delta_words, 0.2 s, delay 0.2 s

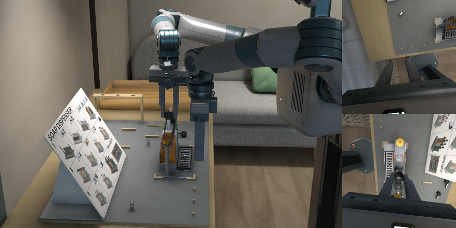R -11 624 1592, 0 100 0, -98 0 19, 32. L 74 593 1221, 0 100 0, 8 0 100, 40. Base. Camera 1661, 0 37 93, 100 1 0

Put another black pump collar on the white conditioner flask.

R down 5 close 10 L right 0 B500500500
